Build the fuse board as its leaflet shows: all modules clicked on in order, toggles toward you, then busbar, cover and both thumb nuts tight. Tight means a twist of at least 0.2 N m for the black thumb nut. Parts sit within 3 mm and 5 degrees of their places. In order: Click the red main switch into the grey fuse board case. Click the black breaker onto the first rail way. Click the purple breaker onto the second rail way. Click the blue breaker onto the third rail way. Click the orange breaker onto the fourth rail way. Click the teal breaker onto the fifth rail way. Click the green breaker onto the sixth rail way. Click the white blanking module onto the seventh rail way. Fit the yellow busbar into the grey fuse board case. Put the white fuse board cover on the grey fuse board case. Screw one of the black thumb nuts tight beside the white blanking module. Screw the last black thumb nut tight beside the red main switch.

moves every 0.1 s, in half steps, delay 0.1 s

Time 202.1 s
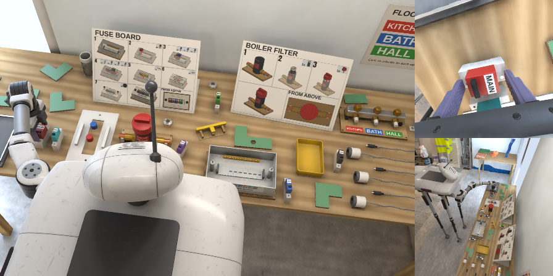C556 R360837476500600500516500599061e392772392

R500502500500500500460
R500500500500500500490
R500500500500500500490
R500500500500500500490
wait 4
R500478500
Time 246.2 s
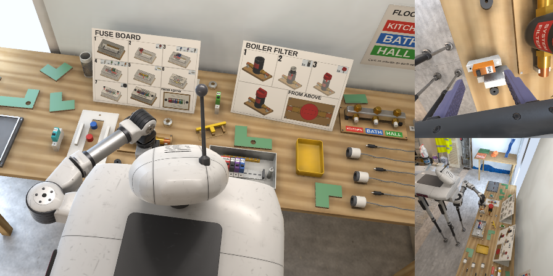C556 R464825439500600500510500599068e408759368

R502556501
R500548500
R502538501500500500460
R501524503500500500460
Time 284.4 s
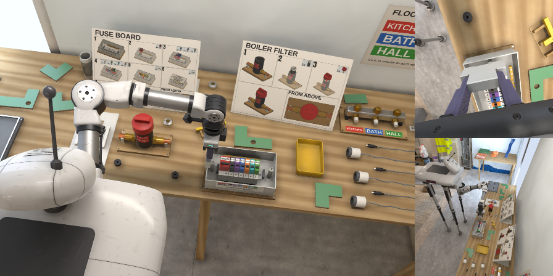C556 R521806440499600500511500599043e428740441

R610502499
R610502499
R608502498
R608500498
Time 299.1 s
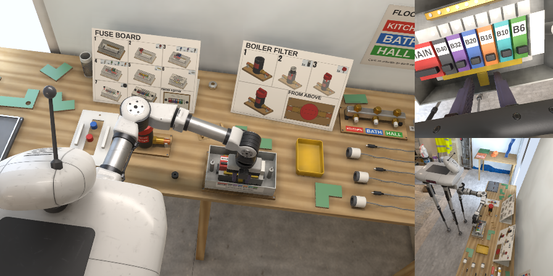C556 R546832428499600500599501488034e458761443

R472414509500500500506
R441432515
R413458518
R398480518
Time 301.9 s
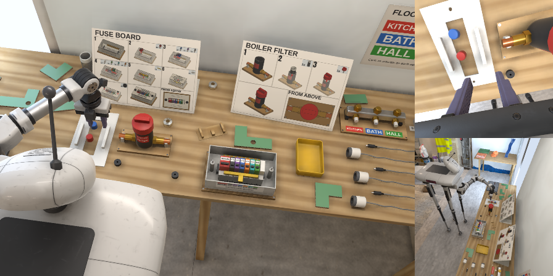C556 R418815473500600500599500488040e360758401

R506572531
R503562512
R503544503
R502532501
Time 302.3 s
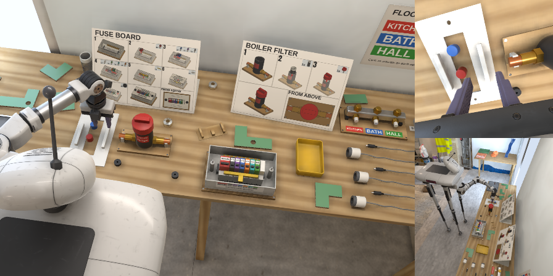C556 R419827479500600500599500489040e364764408

R501524498
hold
hold
hold
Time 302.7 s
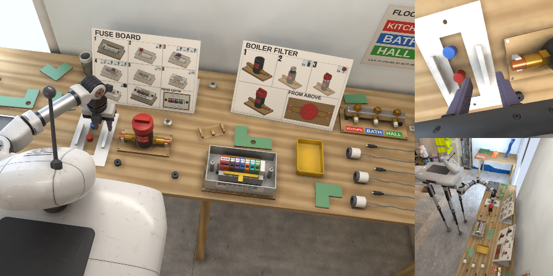C556 R419831479500600500599500488040e363766408

R499522502
R499544502
R499558502
R499558502e502538501
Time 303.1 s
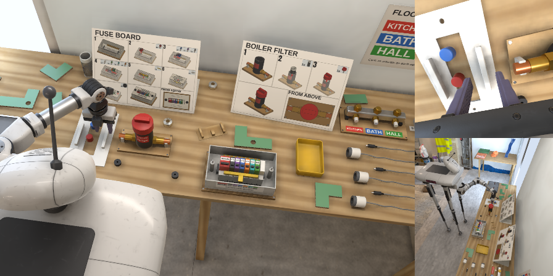C556 R419837479500600500599500489040e364768408

R500552500
R500540500500500500460
R501524498
R501512498
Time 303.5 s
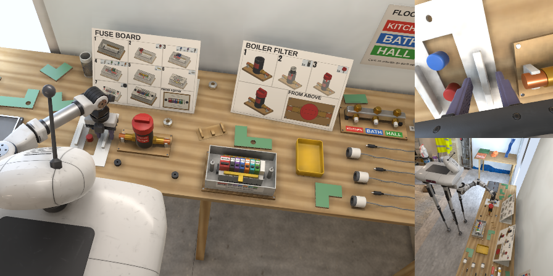C556 R419847479500600500599500489040e364774408

hold
hold
hold
hold
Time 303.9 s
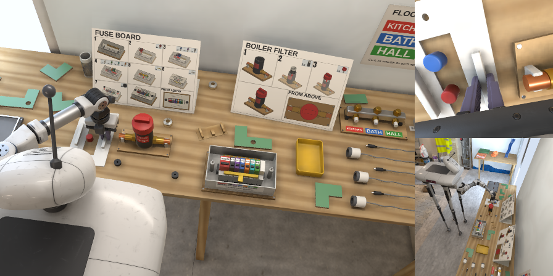C556 R419848479500600500599500489012e364775408

hold
hold
R502478501
R503452499
R501422498
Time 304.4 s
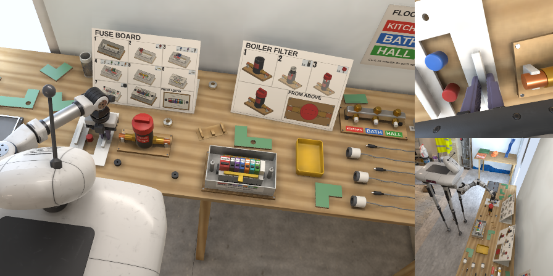C556 R419845479500600500599500489011e364775408

R498404499
R499390502
R501388503500498500500
R502386501500492500500
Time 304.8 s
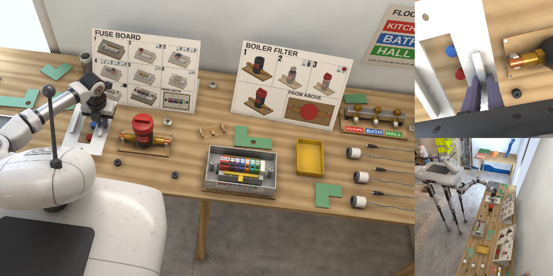C556 R419825479500600500599500489011e363765407

R505390498499484502500
R529402493498472504500
R560422489500462504500
R587452486500460504500
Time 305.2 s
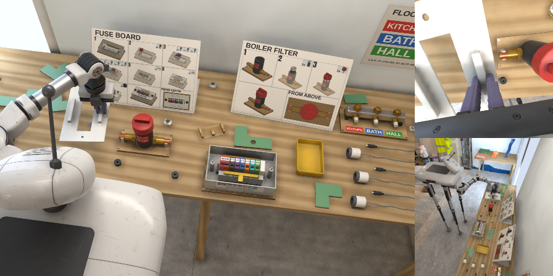C556 R423803478499600500600501504011e366753408

R601478484501462503500
R607494480499464502500
R608496478499466502500
R610496479499468502500
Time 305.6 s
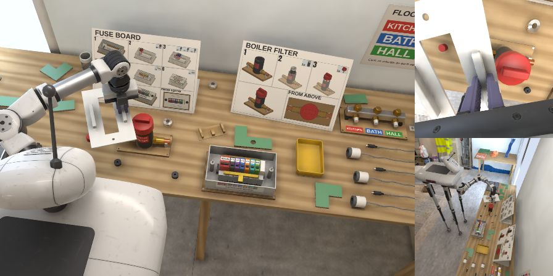C556 R444799474497600499595503531011e375746416

R612496480499468502500
R612498480498466504500
R609500481497466503500
R607498482499466502500
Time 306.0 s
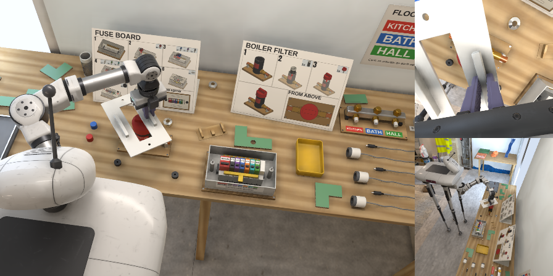C556 R467799470495600497584506553011e389742427

R607498480499466502500
R608500478499466502500
R609500477497466501500
R608500478497466501500
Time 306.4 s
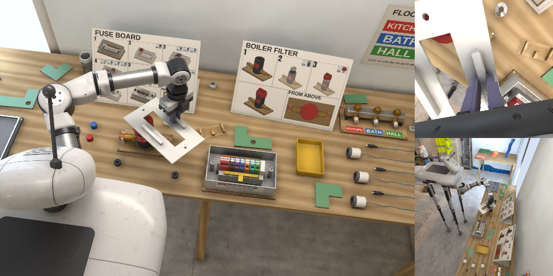C556 R490799466495600495569507572011e406739435

R609496481497466501500
R612496480497468501500
R610496479499468502500
R610498479499466502500
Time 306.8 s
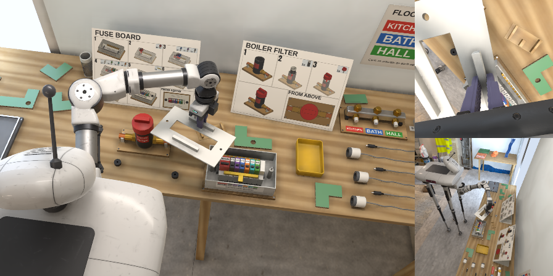C556 R513798461495600492549510587011e426738440

R610500479498466499500
R612500480498466499500
R609504481498468499500
R600522483498470499500
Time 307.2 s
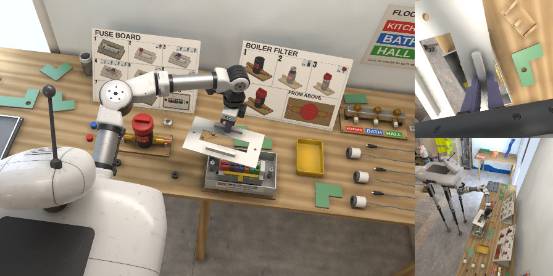C556 R536798457497599489526511596011e447740441

R579548485498474499500
R545574492498486499500
R513590499
R498578504
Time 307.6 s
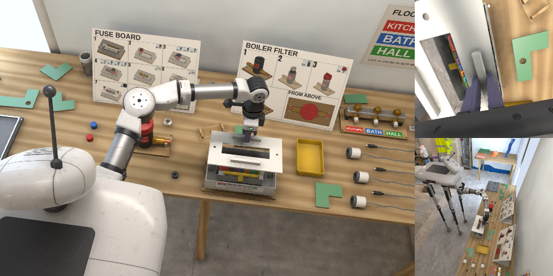C556 R550810455498599488511512599011e463746439

R497556503500500500500
R497536501
R498526499
R498512499
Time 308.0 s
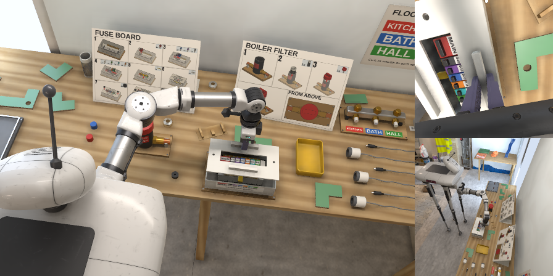C556 R549821455498599488511512599011e463752441

hold
R500498500
hold
R500502500498500499500
R500510500
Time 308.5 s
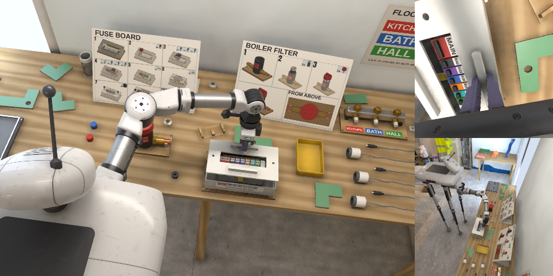C556 R549822455498599488511512599011e463753441

R500518500498498499500
R500524500
R498522499
R498512495
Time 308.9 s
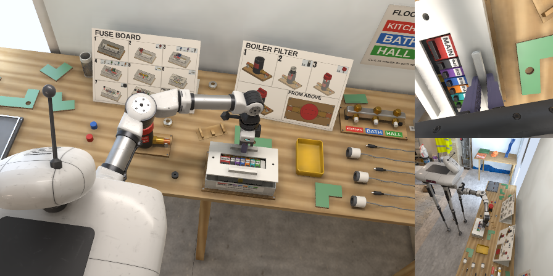C556 R549826455499599487511513599011e463755442

R499502493
R501498494504500500500
R500496496512500499500
R499496497516500498500e495472496
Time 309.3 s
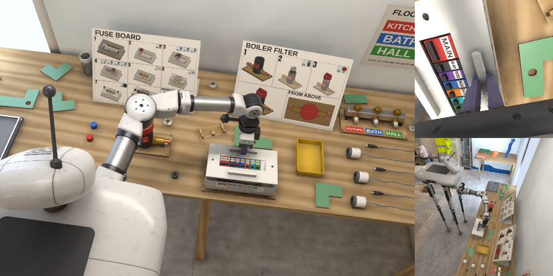C556 R549827454499599489511511599011e462755442

R499496497514500498500
R501500498
R501508498502500501500
R502514501
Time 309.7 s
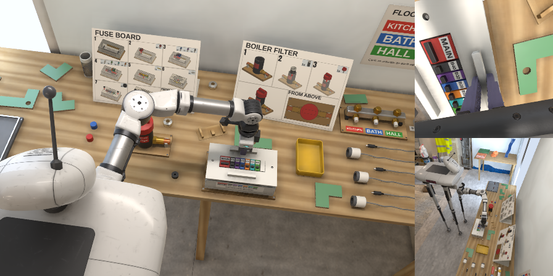C556 R549827454500600499511501599011e461751441

R502514501500500500500
R500512500
R497510501
hold
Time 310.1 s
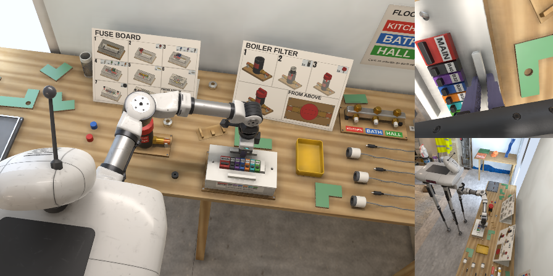C556 R549830454500600499511501599011e462752441

hold
R499508502500500500523
hold
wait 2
R499506502
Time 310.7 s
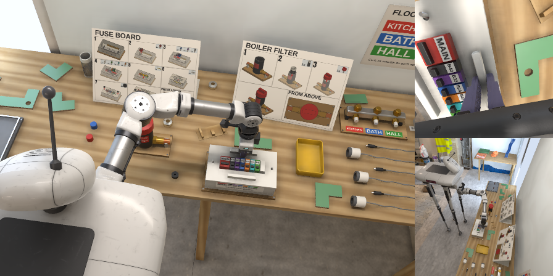C556 R549830454500600499511501599016e462752441

hold
R498494504
R498472504
R492442499498486499500
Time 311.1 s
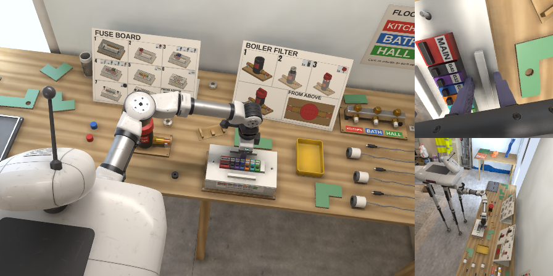C556 R549830454500600499511501599034e461752441

R475420493500462500500
R446430484500444500500
R413460479500436500500e413458503
R393488474500436500505e392480506
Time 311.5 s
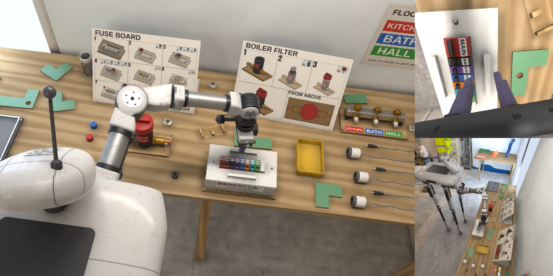C556 R544816453501600500488501599034e455743440

R390500472499440502500e385506508
R391502473499442502500e390508501
R391504473497440501500e390516497
R390502472500440500497e390506486
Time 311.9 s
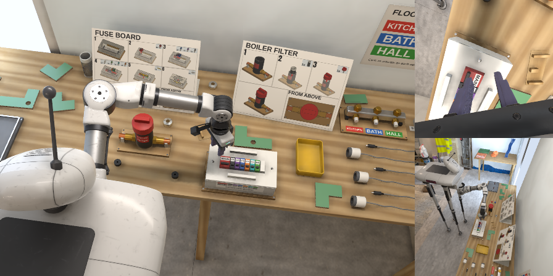C556 R522815447501600500447500585039e432741441

R388502472500440500500e391496475
R390504471499440502500e394510472
R394512472497440501500e397516467
R418536478497454501500e420518473
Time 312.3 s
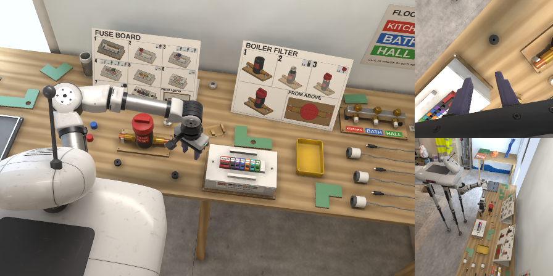C556 R499815442501600501416500554036e409742437

R455568488499476502500e464526493
R486582496499494502500
R498572499
R499550502
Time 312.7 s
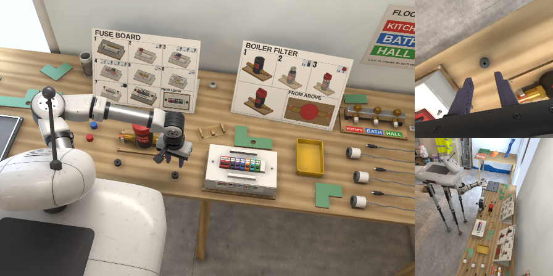C556 R488827439500600500406500535036e399748435

R498534499
R500520500
R500510500
hold
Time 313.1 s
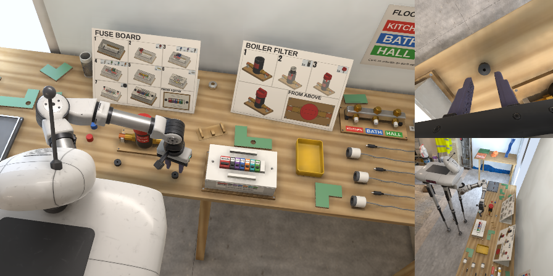C556 R487835439500600500406500535036e400752436

hold
hold
R499518502500502500500
R497536501
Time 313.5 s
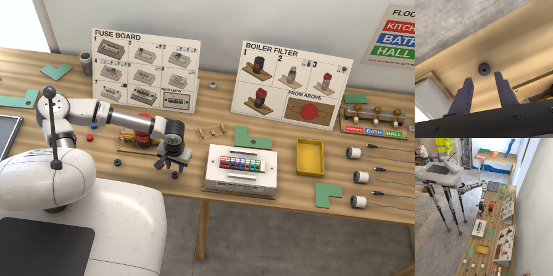C556 R487835439500600500407500536036e400752436

R498546499500502500500
R500546500500502500500
R500540500
R497534501500502500463
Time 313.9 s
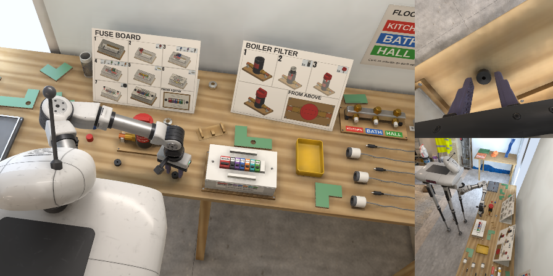C556 R487845439500600500407500537036e401756437

R497520501
R500510500
hold
hold
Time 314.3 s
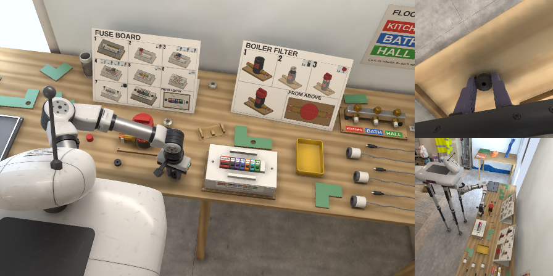C556 R487848439500600500407500538025e402759438

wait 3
R500478500
R498454499
R500426500
R503408499500498500500
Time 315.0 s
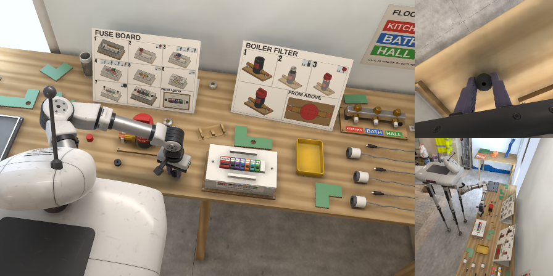C556 R487844439500600500407500538025e401756437

R509400500500486500500
R520404500500470500500
R551424499500456500500
R581450499500448500500
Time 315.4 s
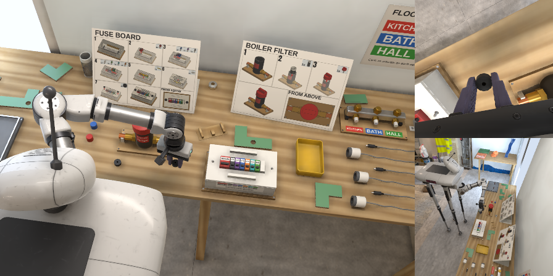C556 R489824439501600500404501528025e400745434

R602476497500448500500
R605494495500450500500
R605500496500454500500
R606500499500454500500
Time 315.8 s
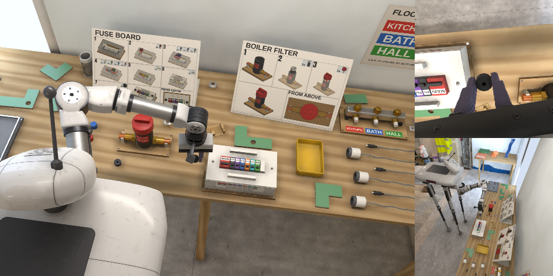C556 R508818438500600500400500492025e419740439

R606500497501454498500
R605502495501452498500
R605502496501452498500
R606500499501454498500
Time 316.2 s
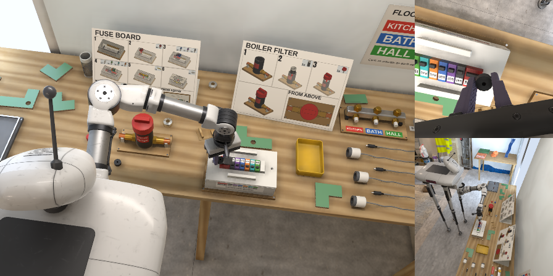C556 R529818437500600500409500459025e441741441

R606498499500454500500
R606500499500454500500
R608500498501454498500
R610502499503454499500
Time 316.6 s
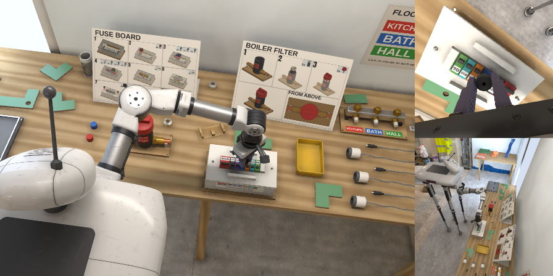C556 R551818437499600499428499431025e463743438

R606502499503454499500
R594506501501460498500
R563514502501474498500
R530524502500486500500
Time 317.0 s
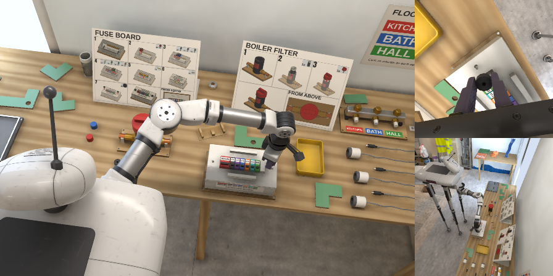C556 R573818436500600500453500412025e484748430

R509518504
hold
hold
hold
